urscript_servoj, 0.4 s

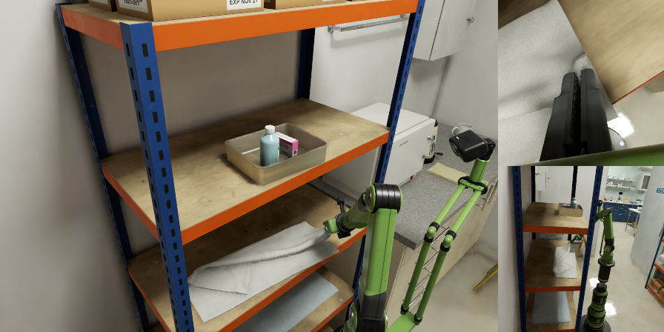R joints 46 10 133 90 18 61, 332 -249 1022, 61 -23 -76, -36 -93 0, 4. Camera -253 595 1875, 67 -54 -50, -63 -78 -1
servoj([0.7989, 0.1810, 2.3192, 1.5736, 0.3218, 1.0698])
rq_move(246)

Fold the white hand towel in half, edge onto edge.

servoj([0.8052, 0.2744, 2.3529, 1.6637, 0.2902, 0.9462])
rq_move(254)
